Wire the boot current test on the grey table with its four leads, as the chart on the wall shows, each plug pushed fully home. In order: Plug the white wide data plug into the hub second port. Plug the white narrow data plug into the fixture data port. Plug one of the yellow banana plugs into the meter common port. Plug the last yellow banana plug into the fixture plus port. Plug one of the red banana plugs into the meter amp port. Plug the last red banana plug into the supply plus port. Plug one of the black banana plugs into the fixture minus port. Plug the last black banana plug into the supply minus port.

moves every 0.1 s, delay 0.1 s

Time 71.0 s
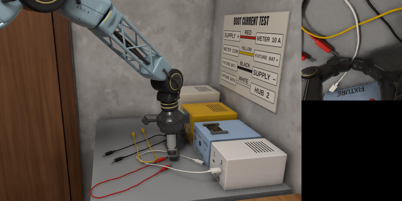C517 R521616460512599505514494599000t500488658i530624657m500508661r470625657e438482397

Rt500504500
Rt500502500m500498499
Rt500503498i500499501m500494497r500499501
Rt500505496i500495504m500491494r500493506
Rt500507495i500493506m500488492
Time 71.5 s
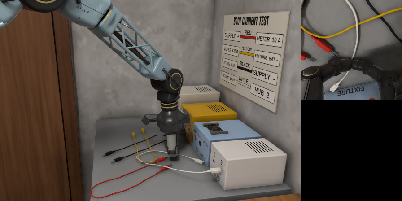C517 R521615460512599505514494599000t500488659i530624658m500507662r470624657e438482397

Ri500492506m500488493r500492506
Ri500492506r500492506
R498498501501500500500i500492506r500492506
R496493502502499500500i500492505r500492505
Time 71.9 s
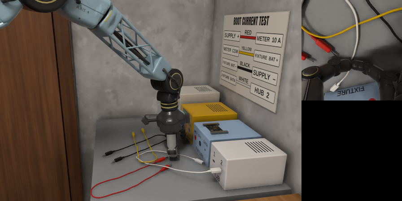C517 R521616460512599505514494599000t500489658i530614665m500507661r470614665e438481397

R492488503503498500500i500492505r500492505
R487487504503497500500i500492505r500492505
R485487506503496500500t500505497i500492505m500491495r500492505
R483489508503495500500t500503498m500494496r500493504
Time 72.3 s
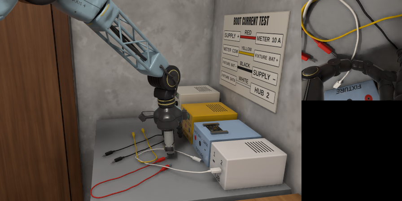C517 R517612462512599509511490599000t500489658i530605671m500507661r470605671e437477395

R485490508504496500500t500504498i500498501m500493496r500497501
R486492507504496500500i500501499
R490494505r500502499
R495497503501499500500
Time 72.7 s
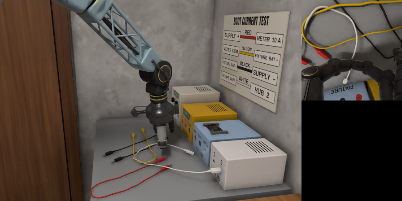C517 R511607465512598514504485599000t500488659i530601674m500507661r470599674e434471392

Rr500502499
hold
Rr500501499
hold
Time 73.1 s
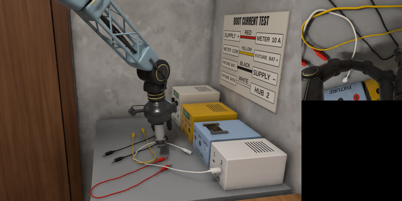C517 R510607466512598515504484599000t500488659i530602673m500507661r470602673e434470392

R499500502500498500500
R498499505500494500500
R496499510501490500500i500501499
R494500515501486500500
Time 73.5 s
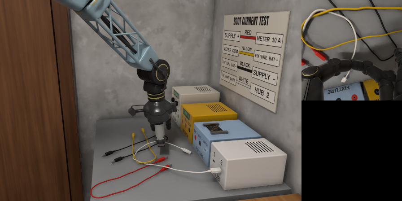C517 R509607467511598516500484599000t500488659i530602673m500507661r470602672e434471391

R492500518501483501500t500504497i500498501m500492495r500498501
R492499519501482501500t500505497i500496502m500491495r500496502
R493499519502482500500t500506496i500494503m500490494r500495503
R493500522502482500500m500489493r500495502
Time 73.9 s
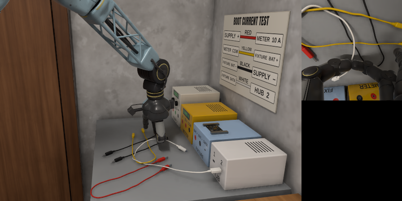C517 R506606475505598520473483595000t500488659i530600674m500507661r470600674e439475390

R494502524501482501500t500507496i500497502m500488493r500496502
R497502526501481500500i500498501
R498503527502481500500i500498501
R500504529502482500500
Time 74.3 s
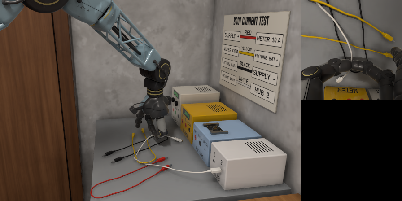C517 R503607486499598522448481583000t500488659i530596676m500507661r470595676e443484392

R502505530502482500500
R502506532501482499500
R503505531501483499500
R503505529502484500500
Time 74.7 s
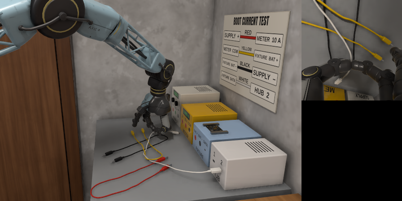C517 R504609497494597522429480568000t500488659i530595676m500507661r470595676e446494397

R503504524502486500500
R502504518501489499500
R500502512501493499500
hold
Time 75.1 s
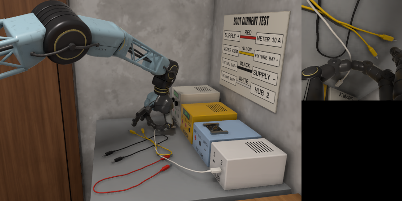C517 R505611508489597522416479551000t500488659i530595676m500507661r470595676e446509405

R501500500t500506496m500490494r500499500
Rt500504497m500493495
Ri500502499m500494496r500503499
Rt500504498i500504498r500505498
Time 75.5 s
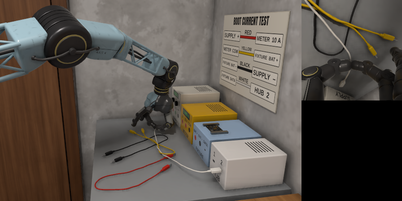C517 R505611509489597522415479549000t500488659i530595676m500507661r470594676e446510406

Ri500506497r500506497
R499500499r500504498
R496501496500501501500i500503498r500503498
R492502492500502502500i500502499r500502499
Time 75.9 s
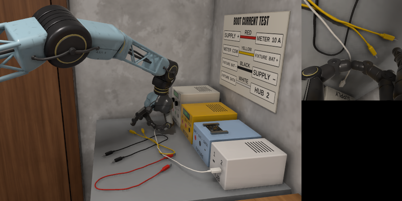C517 R505611509489597522415479549000t500488659i530600674m500507661r470600674e446510406

R490503490499503503500
R489503490499504503500
R490502491
R492501492500502502500
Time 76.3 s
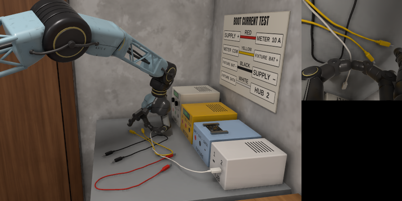C517 R500612505487597522418477553000t500488659i530602673m500507661r470602673e447504401

R496500496
hold
hold
hold
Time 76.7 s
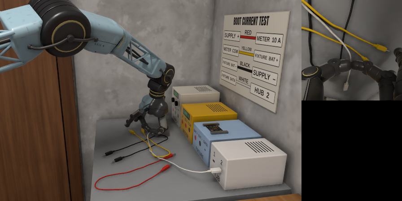C517 R499613504486596522420476554000t500488659i530602673m500507661r470602673e447503400

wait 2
Rt500502498i500503498m500496497r500503498
Rt500497499i500512493m500503498r500512493
Rt500492499i500516489m500509498r500516489
Rt500491500i500516489m500511500r500516489
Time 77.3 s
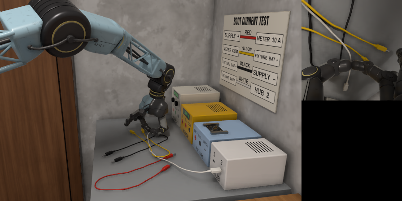C517 R499613504486596522419475554000t500487658i530610668m500508660r470610668e447503400

Ri500512490r500512490
Rr500507494
Rm500502500
Ri500503497
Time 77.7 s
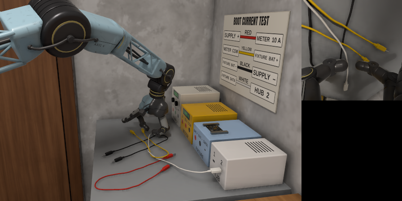C517 R499613504486596522419475554016t500479658i530620661m500518660r470624657e447503400

Ri500503497
Ri500503497
R500496500i500503497
R501490500i500503497
R503486504500502498500i500503497
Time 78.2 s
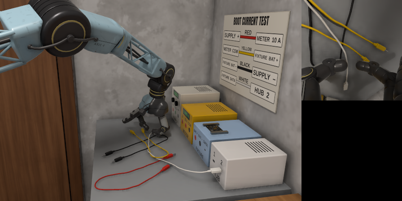C517 R499611504486596522419476554017t500479658i530617663m500519660r470624657e447502400

R507487510499505496500
R510491516499507494500
R513495519499508492500
R514497520498509491500i500506495
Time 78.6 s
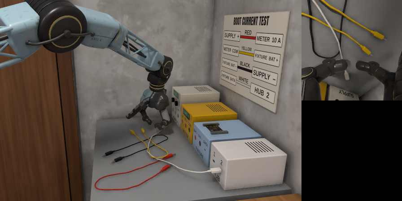C517 R504607509496597522423483562017t500479658i530616665m500519660r470624657e443501406

R513498521498509491500
R511499519498508492500
R510498515499506493500i500505496
R507498509499504495500i500505496
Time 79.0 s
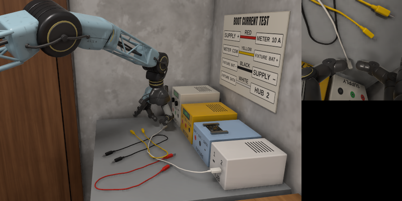C517 R509606517509598519430493571017t500479658i530619662m500519660r470624657e437506415

Ri500505496
Ri500504496
hold
Ri500503497
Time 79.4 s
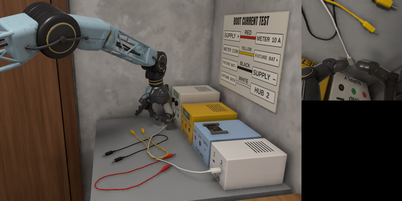C517 R510606518511598518431494572017t500479658i530622660m500519660r470624657e436506416

R501502501500497500500
R504504500500492500500i500505496
R505507500500488500500
R506510500501486500500i500502498
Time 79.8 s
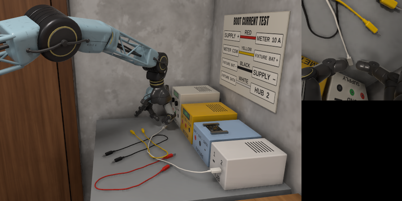C517 R511607518509598519425494566017t500479658i530624658m500519660r470624657e437508416

R505513500501488500500
R503517500500492500500
R500515501500496500500
R499512500
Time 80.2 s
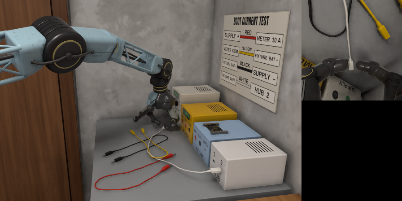C517 R512614519506598520416494553017t500479658i530625657m500519660r470624657e440517416

R500506499
R500503500
hold
hold
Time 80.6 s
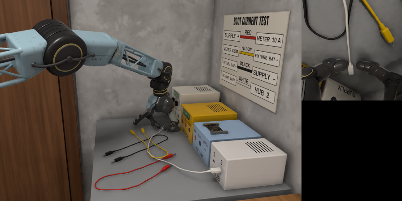C517 R512615519506598521416494553016t500479658i530625657m500519660r470624657e440517416

Rm500499500
Rt500504500m500496500
Rt500505500m500495500
Rm500495500
Rt500504500m500495500
Rt500503500m500495500
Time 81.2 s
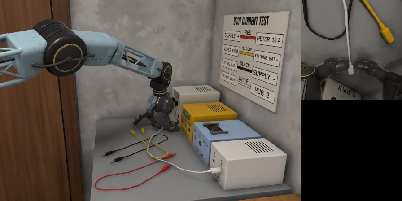C517 R512616519506598521416494553007t500483658i530625657m500514660r470624657e440517416

Rt500503500m500495500
Rt500504500m500495500
Rt500504500
Rt500499500m500498499
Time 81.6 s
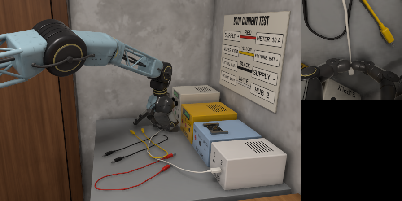C517 R512615519506598521416494553000t500486658i530625657m500509661r470624657e440517416

Rt500501498i500497502m500495496r500498502
Rt500504497i500493506m500491494r500493506
Rt500505497i500493506m500490494r500493506
Ri500492506r500492506
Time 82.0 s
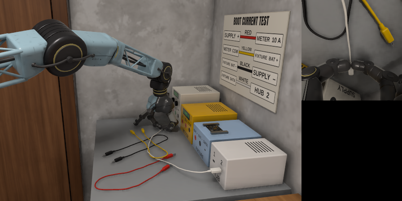C517 R512616519506598521416494553000t500486658i530619662m500508660r470619661e440517416

R500498499t500507496i500492506m500488493r500492506
R501495499i500492506m500488492r500492506
R501492499t500508496i500492505m500487492r500492505
R500489500i500492505r500492505
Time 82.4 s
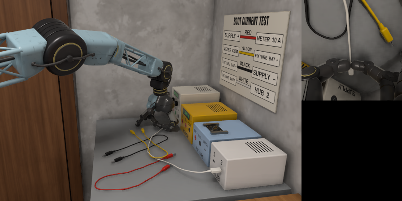C517 R512614518506598521416494553000t500486658i530612667m500508661r470611668e440517416

R500486500i500492505r500492505
R501485500i500492505r500492505
R501489500i500492504r500492504
hold
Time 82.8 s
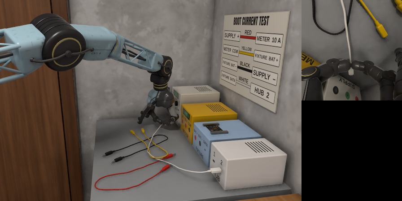C517 R513609518506598521416494553000t500486658i530602673m500509661r470601674e440514415

Ri500496502
Ri500496501r500497501
hold
R499495494500501500500
R498488485500503500500
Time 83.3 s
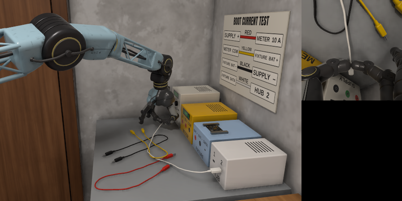C517 R513608518506598521416494553000t500486658i530594676m500509661r470595676e440513415

R498482472501507499500
R500483460501512499500
R502485451500515500500
R506488446500517500500
